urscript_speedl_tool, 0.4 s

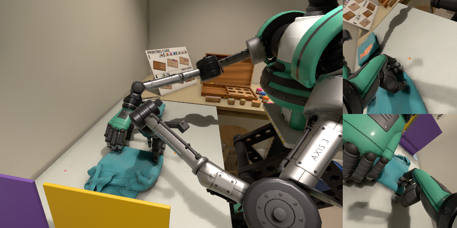R -160 419 524, -10 99 -14, -30 -16 -94, 36, tips 15 21 124, 21 72 126, 5 72 126, -13 73 121, -28 75 109. L -26 420 483, -2 100 -8, -22 -9 -97, 36, tips 15 -22 124, 21 -72 125, 4 -72 125, -13 -72 122, -28 -75 109. Base. Camera 438, 2 47 88, 100 -5 0

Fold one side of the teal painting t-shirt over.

speedl(in_tool([0.000, 0.012, 0.000, 0.00, 0.00, 0.00]), a=5) # right
rq_move(225) # right
set_thumb([0.003, 0.051, -0.012]) # right
set_index([-0.002, -0.035, -0.010]) # right
set_middle([0.000, -0.016, -0.005]) # right
set_ring([0.000, -0.020, 0.000]) # right
set_little([0.000, -0.020, 0.000]) # right
speedl(in_tool([0.000, 0.011, 0.000, -0.02, 0.01, 0.00]), a=5) # left
rq_move(177) # left
set_thumb([-0.004, -0.011, -0.001]) # left
set_index([0.000, 0.004, 0.000]) # left
set_middle([0.002, 0.002, 0.000]) # left
set_ring([0.000, 0.015, 0.000]) # left
set_little([0.000, 0.015, 0.000]) # left
set_base([0.000, 0.000, 0.000])
